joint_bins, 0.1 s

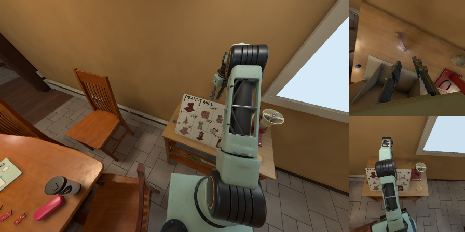R joints 5 54 -9 65 8 62 -34, 652 -101 175, -1 0 -100, 34 -94 -1, 39. Torso joints 414. Base. Head 5 52. Camera -5 142 764, 61 5 -79, 9 -100 0

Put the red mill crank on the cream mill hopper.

129 134 130 126 127 125 122 72 128 128 128 128 128 128
